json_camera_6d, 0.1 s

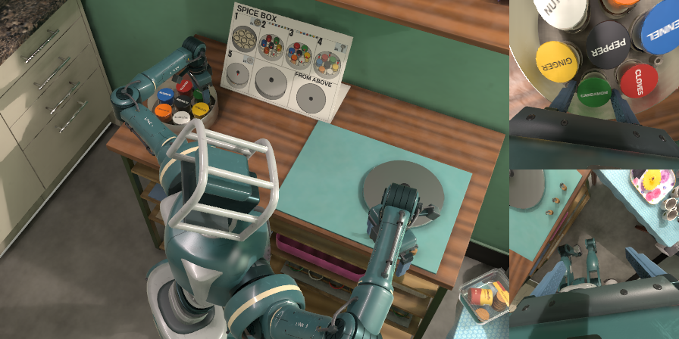R 298 183 1348, 4 58 81, 43 72 -54, 110. L -182 -261 2033, 4 58 82, -50 -69 52, 64. Base. Camera 2348, -4 -58 -81
{"right": {"position": [0.298, 0.183, 1.348], "rotation": [0.902, -0.373, 0.219, 0.431, 0.724, -0.538], "gripper": 0.110}, "left": {"position": [-0.182, -0.261, 2.033], "rotation": [-0.863, 0.432, -0.260, -0.503, -0.693, 0.517], "gripper": 0.064}, "base": [0.000, 0.000, 0.000]}

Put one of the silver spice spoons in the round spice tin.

{"right": {"position": [0.298, 0.183, 1.348], "rotation": [0.901, -0.373, 0.219, 0.431, 0.724, -0.539], "gripper": 0.110}, "left": {"position": [-0.182, -0.265, 2.027], "rotation": [-0.863, 0.432, -0.260, -0.503, -0.693, 0.517], "gripper": 0.064}, "base": [0.000, 0.000, 0.000]}
